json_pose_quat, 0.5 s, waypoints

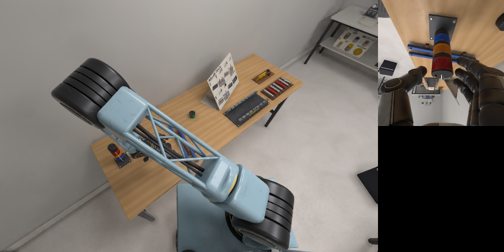R 491 303 955, 39 -44 -81, 77 63 3, 68, tips 0 -46 176, 30 45 178, 0 45 178, -30 44 178. Base. Camera 11 200 1894, 55 -3 -83, -6 -100 0
{"arm": {"position": [0.491, 0.303, 0.955], "rotation": [0.285, 0.411, 0.858, -0.117], "gripper": 0.068, "thumb": [0.000, -0.046, 0.176], "index": [0.030, 0.045, 0.178], "middle": [0.000, 0.045, 0.178], "ring": [-0.030, 0.044, 0.178]}, "base": [0.000, 0.000, 0.000]}

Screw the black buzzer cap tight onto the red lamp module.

{"arm": {"position": [0.452, 0.364, 0.977], "rotation": [0.281, 0.368, 0.881, -0.098], "ring": [-0.030, 0.043, 0.178]}}
